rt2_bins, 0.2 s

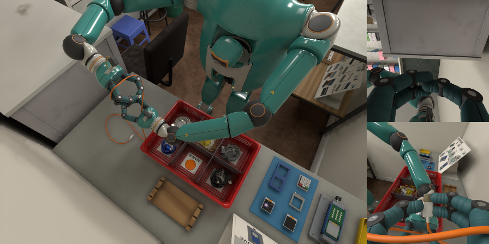R 506 -141 1111, -2 88 -47, 97 14 22, 10, tips 0 -14 129, 12 12 130, -12 13 130. L 510 -242 1010, 0 -99 14, 100 0 1, 0, tips 0 0 126, 12 -1 129, -12 -1 129. Base. Camera 707 174 1620, -37 -26 -89, -56 83 -1

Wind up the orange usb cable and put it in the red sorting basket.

0 105 127 124 128 151 141 255 128 128 128 128 128 128 128 128 128 128 128 128 128 128 128 255 128 131 129 128 126 129 128 126 129 128 128 128
